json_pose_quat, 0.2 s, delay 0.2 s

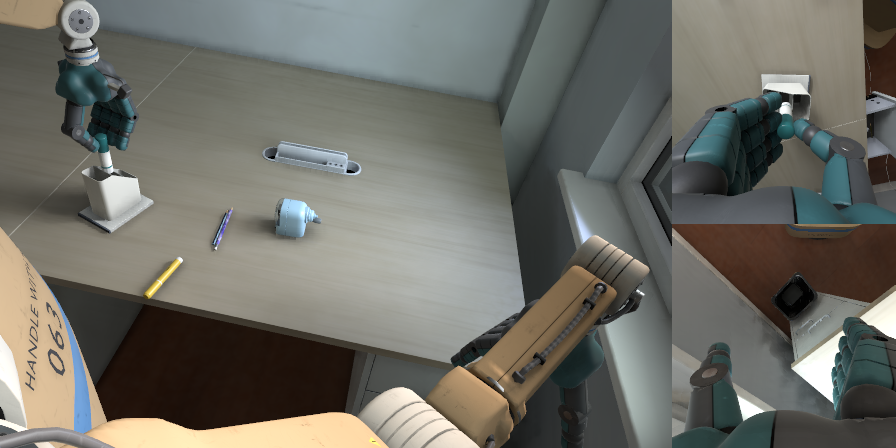R 661 -241 942, 0 0 -100, 0 100 0, 156, tips 0 -96 181, 43 93 184, 14 93 184, -14 93 184, -43 93 184. L 305 675 960, 0 0 -100, -89 -45 0, 14, tips 0 27 180, 43 -13 184, 14 -13 184, -14 -13 184, -43 -13 184. Camera 132 -358 1616, 48 56 -67, 82 -57 11
{"right": {"position": [0.661, -0.241, 0.942], "rotation": [0.001, 0.000, -1.000, 0.001], "gripper": 0.156, "thumb": [0.000, -0.096, 0.181], "index": [0.043, 0.093, 0.184], "middle": [0.014, 0.093, 0.184], "ring": [-0.014, 0.093, 0.184], "little": [-0.043, 0.093, 0.184]}, "left": {"position": [0.305, 0.675, 0.960], "rotation": [0.001, 0.852, -0.523, -0.002], "gripper": 0.014, "thumb": [0.000, 0.027, 0.180], "index": [0.043, -0.013, 0.184], "middle": [0.014, -0.013, 0.184], "ring": [-0.014, -0.013, 0.184], "little": [-0.043, -0.013, 0.184]}}

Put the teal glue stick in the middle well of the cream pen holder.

{"right": {"position": [0.662, -0.241, 0.942]}, "left": {"position": [0.305, 0.674, 0.942], "rotation": [0.000, 0.852, -0.523, -0.002], "gripper": 0.000, "thumb": [0.000, 0.015, 0.177], "index": [0.043, -0.008, 0.182], "middle": [0.014, -0.009, 0.182], "ring": [-0.014, -0.009, 0.182], "little": [-0.043, -0.008, 0.182]}}
